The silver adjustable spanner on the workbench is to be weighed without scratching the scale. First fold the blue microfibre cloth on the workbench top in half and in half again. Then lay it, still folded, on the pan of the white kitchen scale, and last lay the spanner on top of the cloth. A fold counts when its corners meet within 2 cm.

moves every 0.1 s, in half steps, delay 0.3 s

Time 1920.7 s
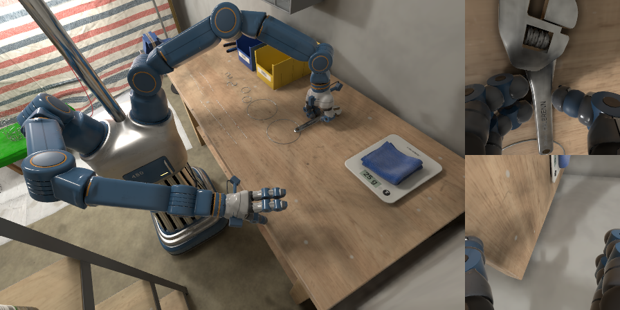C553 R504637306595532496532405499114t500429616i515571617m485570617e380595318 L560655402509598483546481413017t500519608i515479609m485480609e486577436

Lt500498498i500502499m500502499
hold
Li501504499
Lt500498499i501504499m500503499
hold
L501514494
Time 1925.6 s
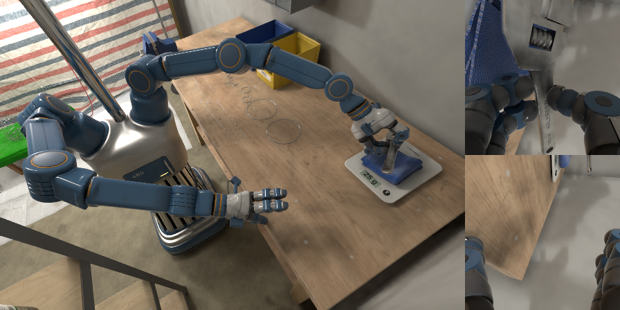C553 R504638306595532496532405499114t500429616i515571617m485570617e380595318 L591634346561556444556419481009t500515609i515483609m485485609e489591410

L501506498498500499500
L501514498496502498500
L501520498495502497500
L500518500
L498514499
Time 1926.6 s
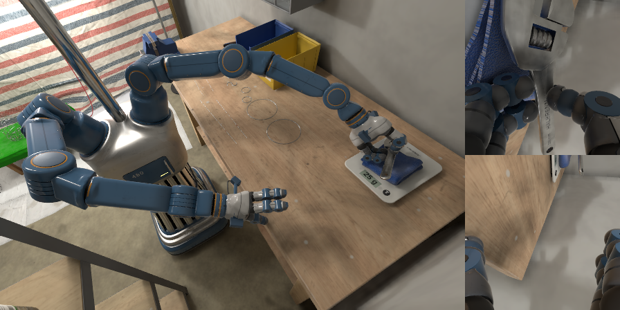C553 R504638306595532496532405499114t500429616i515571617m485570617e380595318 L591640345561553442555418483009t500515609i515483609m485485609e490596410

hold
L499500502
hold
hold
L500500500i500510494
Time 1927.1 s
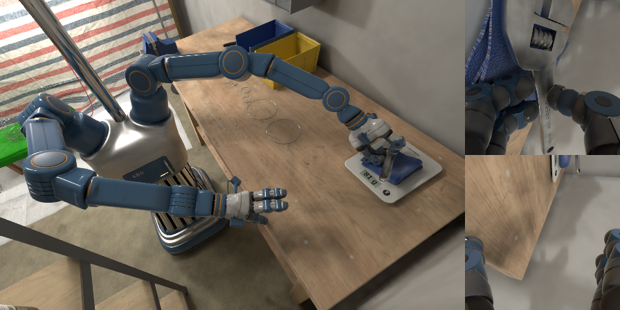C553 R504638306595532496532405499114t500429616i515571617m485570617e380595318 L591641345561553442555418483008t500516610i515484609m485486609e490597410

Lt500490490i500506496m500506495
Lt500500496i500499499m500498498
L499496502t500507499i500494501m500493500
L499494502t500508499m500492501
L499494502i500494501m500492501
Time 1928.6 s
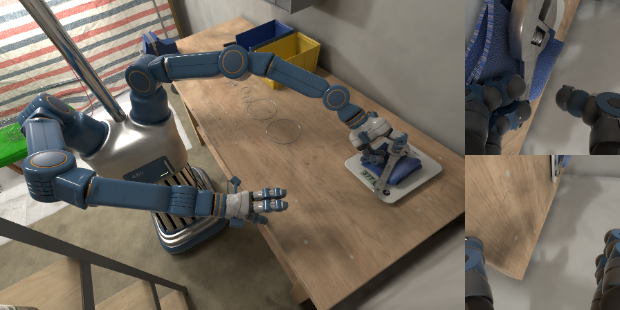C553 R504638306595532496532405499114t500429616i515571617m485570617e380595318 L591640345562553442554418483024t500524608i515476609m485478609e490596410

L499496502
L496486503
L492474507i500501501
L482464513i500501500
L473458522
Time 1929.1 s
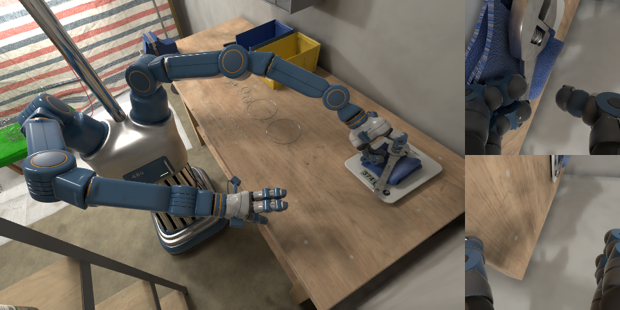C553 R504638306595532496532405499114t500429616i515571617m485570617e380595318 L591639345562553442555418483024t500524608i515477609m485478609e490595411

L458458532
L451462546504498502500e474406545
L452472561513496505500e464406526
L459482569519492508500e461414509
L464490573522490509500e459424496
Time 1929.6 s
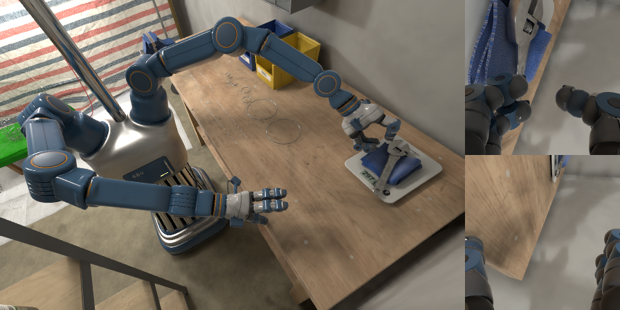C553 R504638306595532496532405499114t500429616i515571617m485570617e380595318 L582629353562554443555418483024t500524608i515478609m485478609e486575422

L468494574522490509500e460434486
L474494567520490508500
L480492551515492506500
L490498527510496503500
L498500508
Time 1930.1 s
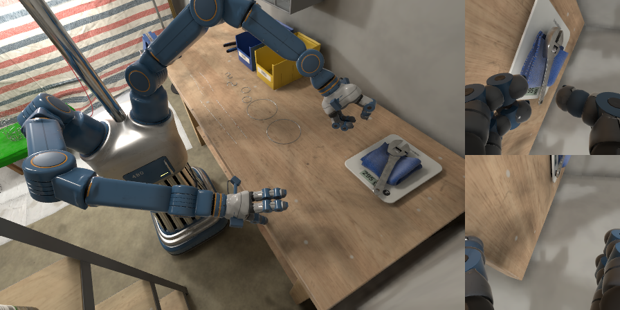C553 R504638306595532496532405499114t500429616i515571617m485570617e380595318 L573626372562567459562426473024t500524608i515478609m485478609e475555422

hold
hold
L503500499495496502500t500504500i500496500m500496500
L507502499486492504500t500505500i500495500m500495500
L512502502479488505500i500495500
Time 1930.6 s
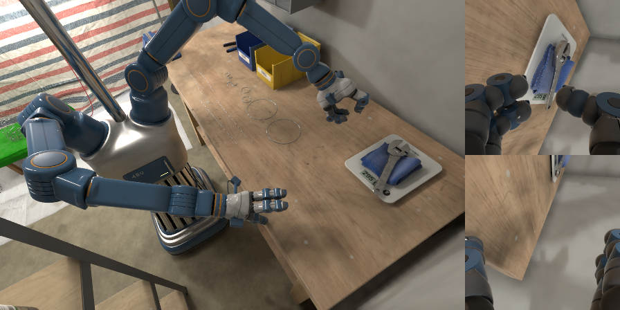C553 R504638306595532496532405499114t500429616i515571617m485570617e380595318 L571626375562569463564428471024t500524608i515478609m485478609e474553421

L515502501475486505500
L515504501472486506500
L515506501472484506500
L517504502472482506500
L516504499471484507500
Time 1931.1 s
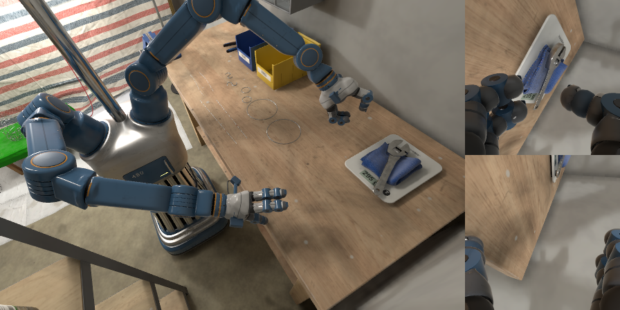C553 R504638306595532496532405499114t500429616i515571617m485570617e380595318 L575627375563565457569428493033t500529608i515473609m485473609e477557425

L516504499471484507500
L518506500471484507500
L518506500471484507500
L517506502470484509500
L518506500470486509500
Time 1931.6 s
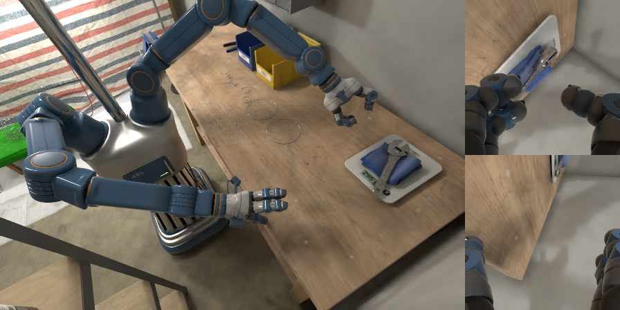C553 R504638306595532496532405499114t500429616i515571617m485570617e380595318 L579629375566557451573435523033t500529608i515473609m485473609e481564432

L518508500471486512500
L519510499471486512500e512530504
L518510496470488514500e512530499
L518510496472490515500e513530498
L520510497471490516500e511528492
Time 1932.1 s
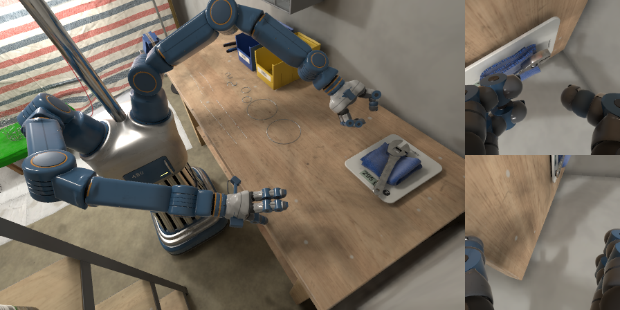C553 R504638306595532496532405499114t500429616i515571617m485570617e380595318 L584631375568550446573453549034t500529608i515473609m485473609e484572436

L519512499473490517500e512528486
L518512496473492517500e510530485
L520514497471492516500e510534485
L520516497474492516500e508536489
L514524499480492512500e512536490
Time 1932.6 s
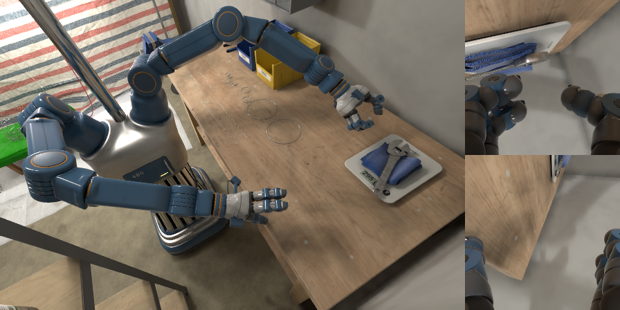C553 R504638306595532496532405499114t500429616i515571617m485570617e380595318 L590635374566545440573480565034t500529608i515473609m485473609e487580433

L510532498484494509500e511538492
L505536498e508538497
L502532501497500501500e505530503
L501518503
hold
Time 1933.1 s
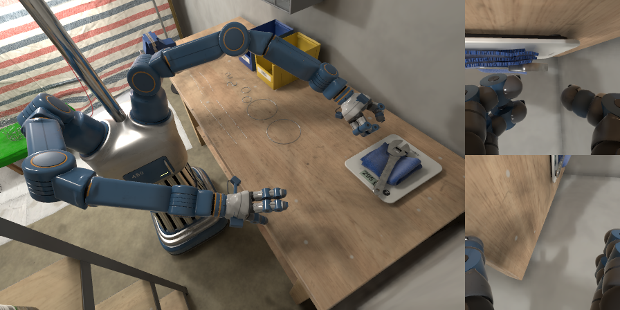C553 R504638306595532496532405499114t500429616i515571617m485570617e380595318 L593642373565541436570500571034t500529608i515473609m485473609e490590431

hold
hold
L490482511t500502500i500497500m500497500
L478462520t500508500i500492500m500492500
L463448528508502497500t500513504i500487504m500486504
L451448528516506495500t500517508i500483508m500483508
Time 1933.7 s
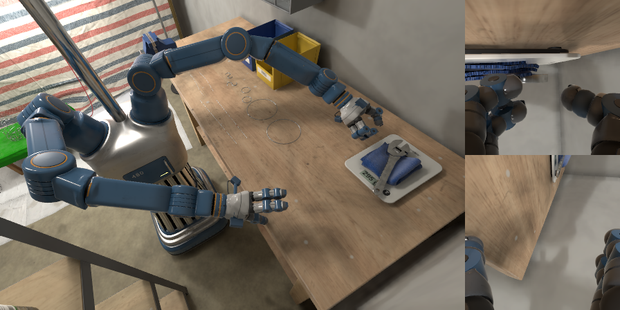C553 R504638306595532496532405499114t500429616i515571617m485570617e380595318 L593644373565541436571500571034t500529608i515473609m485473609e490591433

L449460520524510492500t500519507i500484506m500480507
L451474512530512491500t500519504i500480504m500481504
L452482509532512490500t500519501i500482501m500480501
L454484510532512490500t500520500i500478501m500481500
L456484511531512492500t500517499m500485500
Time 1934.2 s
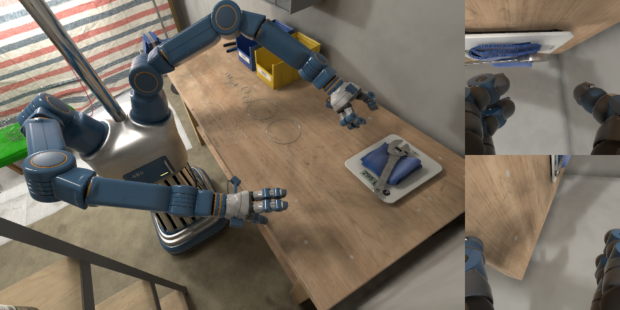C553 R504638306595532496532405499114t500429616i515571617m485570617e380595318 L582632380564547439574487566070t500548615i515455616m485454617e483572442

L455484508531512492500t500511499i500489500
L454484505532512490500i500495500m500495500
L455486508532512490500i500498500
L455486508531512492500
L455484508531510492500
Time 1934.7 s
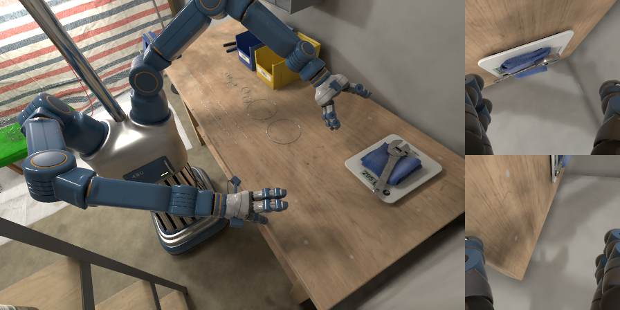C553 R504638306595532496532405499114t500429616i515571617m485570617e380595318 L570628382562558447578462550114t500571615i515431617m485431617e475556440

L455484508532510490500
L455486508532512490500
L457486509531512492500
L460486508529510493500
L466488505524508492500
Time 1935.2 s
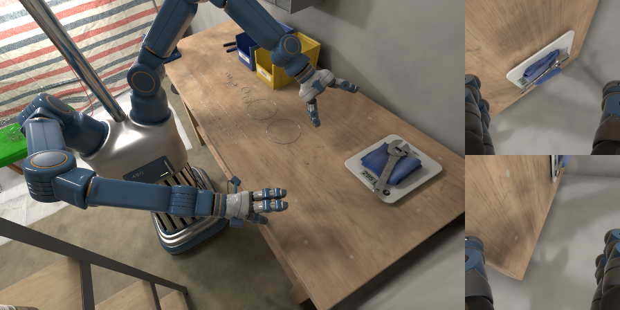C553 R504638306595532496532405499114t500429616i515571617m485570617e380595318 L558624384563566460577442527114t500572615i515430618m485429617e464543433

L477492506517506493500
L488496505508502497500
hold
hold
hold
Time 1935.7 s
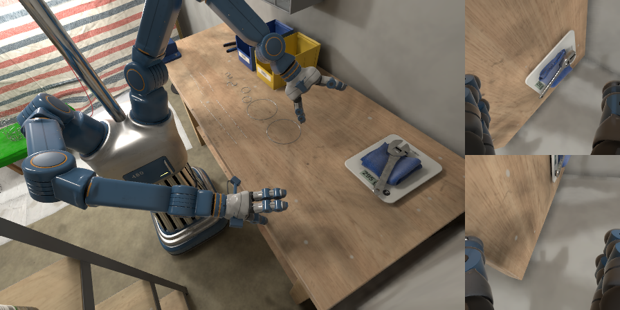C553 R504638306595532496532405499114t500429616i515571617m485570617e380595318 L549621385565569469574433507114t500572615i515430618m485430617e456536426

L499500502
hold
hold
hold
hold
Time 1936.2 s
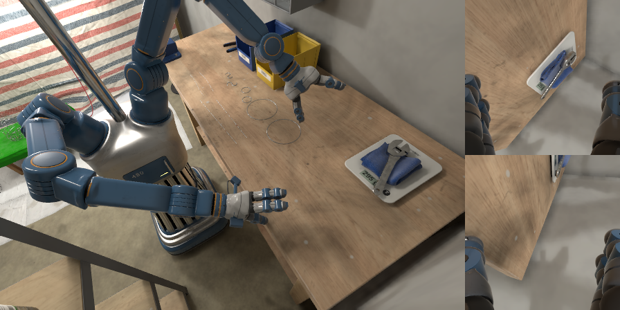C553 R504638306595532496532405499114t500429616i515571617m485570617e380595318 L549621386565569470574433507114t500572615i515430618m485430617e456536426

hold
hold
hold
hold
hold
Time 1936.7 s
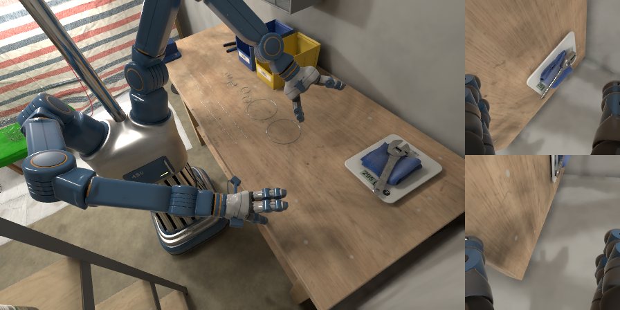C553 R504638306595532496532405499114t500429616i515571617m485570617e380595318 L549621386565569470574433507114t500572615i515430618m485430617e456536426

hold
hold
hold
hold
hold
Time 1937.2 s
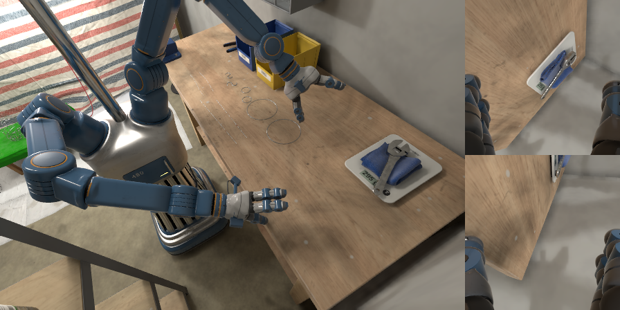C553 R504638306595532496532405499114t500429616i515571617m485570617e380595318 L549621386565569470574433507114t500572615i515430618m485430617e456536426

done
